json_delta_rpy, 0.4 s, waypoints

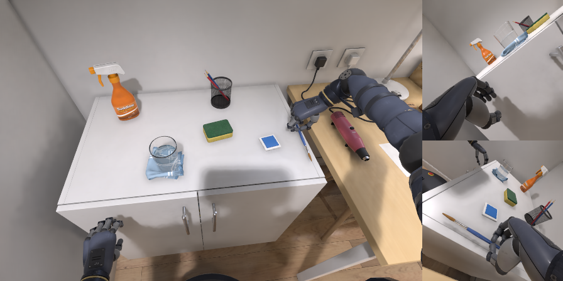R 596 -373 778, 1 0 -100, 5 100 0, 0, tips 18 37 106, 19 54 108, 7 45 63, -10 42 57, -22 42 51. L 336 236 695, 56 3 -83, -83 -4 -56, 31, tips 15 -24 124, 21 -70 125, 4 -70 125, -13 -70 121, -28 -72 109. Camera 126 -8 1344, 63 -7 -77, -11 -99 0

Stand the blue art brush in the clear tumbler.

{"right": {"position": {"x": -1.6, "y": 21.0, "z": 73.5}, "rotation": {"roll": 0.0, "pitch": -11.3, "yaw": 0.1}, "thumb": {"thumb_x": 0.9, "thumb_y": 6.5, "thumb_z": -3.1}, "index": {"index_x": 1.2, "index_y": -6.1, "index_z": -3.4}, "middle": {"middle_x": 0.0, "middle_y": 0.0, "middle_z": -0.1}, "ring": {"ring_x": -0.8, "ring_y": 0.6, "ring_z": -0.7}, "little": {"little_x": 0.3, "little_y": 0.0, "little_z": -0.2}}, "left": {"position": {"x": 0.1, "y": -0.1, "z": 0.6}, "rotation": {"roll": -0.4, "pitch": -0.3, "yaw": -0.5}, "thumb": {"thumb_x": 0.1, "thumb_y": 0.2, "thumb_z": 0.0}, "index": {"index_x": 0.0, "index_y": -0.1, "index_z": 0.0}, "middle": {"middle_x": 0.0, "middle_y": -0.1, "middle_z": 0.0}, "ring": {"ring_x": 0.1, "ring_y": 0.9, "ring_z": -0.1}, "little": {"little_x": 0.0, "little_y": -0.2, "little_z": 0.0}}}
